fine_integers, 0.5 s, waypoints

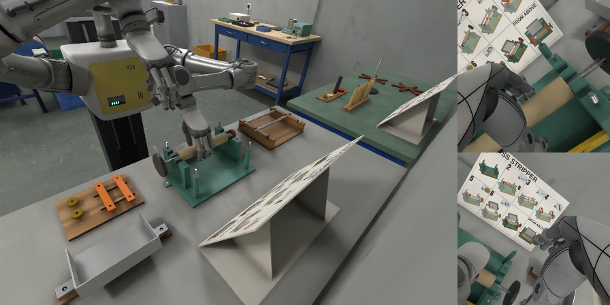R 561 -43 302, 0 0 -100, 100 0 0, 104, tips 9 -10 133, 25 112 135, 7 113 135, -11 113 131. L 582 41 85, 0 3 -100, -100 4 0, 55, tips 13 -15 134, 25 -87 135, 6 -87 135, -11 -88 132. Base. Camera 1074 -295 554, -55 56 -62, 67 74 7
56055,-4265,30172,-22207,-22216,38,10370,877,-987,13310,2488,11223,13492,651,11268,13535,-1137,11307,13135,58230,4099,8535,-21610,22512,318,5521,1285,-1543,13357,2500,-8686,13515,645,-8682,13484,-1138,-8795,13173,0,0,0

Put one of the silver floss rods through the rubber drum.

56044,-4363,30184,-22212,-22220,24,10370,878,-985,13311,2491,11221,13493,655,11266,13535,-1140,11305,13136,58417,7498,15280,-21914,22752,941,3456,1429,-2409,13361,2499,-7664,13517,644,-7701,13485,-1134,-7655,13176,0,-2,-2
